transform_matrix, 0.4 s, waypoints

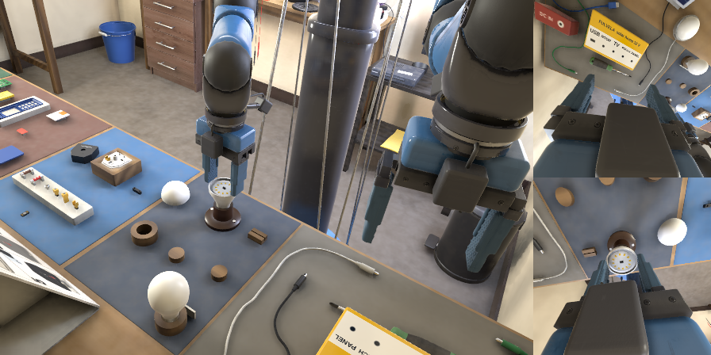R 377 -114 97, 0 0 -100, -29 -96 0, 52. L 609 192 282, 0 0 -100, 0 -100 0, 94. Base. Camera 949 105 570, -78 -19 -60, -30 95 9
right matrix: 0.956 -0.293 -0.005 0.377 -0.293 -0.956 0.001 -0.114 -0.005 0.001 -1.000 0.097; gripper: 0.052
left matrix: 1.000 0.000 0.000 0.609 0.000 -1.000 0.000 0.192 0.000 0.000 -1.000 0.282; gripper: 0.094
base: 0.000 0.000 0.000

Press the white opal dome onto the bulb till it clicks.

right matrix: 0.953 -0.304 0.004 0.367 -0.304 -0.953 -0.001 -0.164 0.004 0.000 -1.000 0.109; gripper: 0.077
base: 0.000 0.000 0.001
